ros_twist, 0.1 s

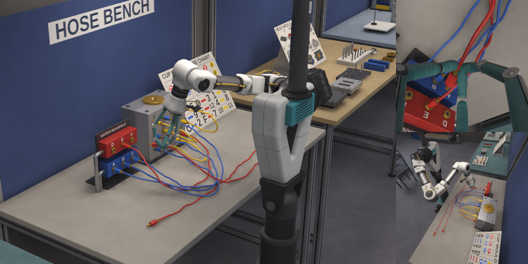R 536 -66 171, 23 20 -95, -34 93 12, 0, tips 0 -12 198, 2 1 198, -4 3 196. Base. Camera -831 1565 1159, 54 -74 -40, -80 -60 0

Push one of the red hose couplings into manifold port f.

twist: {linear: {x: 0.122, y: -0.002, z: -0.043}, angular: {x: 0.02, y: 0.02, z: -0.55}}
gripper: {position: 0.047}
thumb: {thumb_x: 0.000, thumb_y: 0.000, thumb_z: 0.000}
index: {index_x: 0.000, index_y: 0.000, index_z: 0.000}
middle: {middle_x: 0.000, middle_y: 0.000, middle_z: 0.000}
cmd_vel: {linear: {x: 0.000, y: 0.000}, angular: {z: 0.00}}
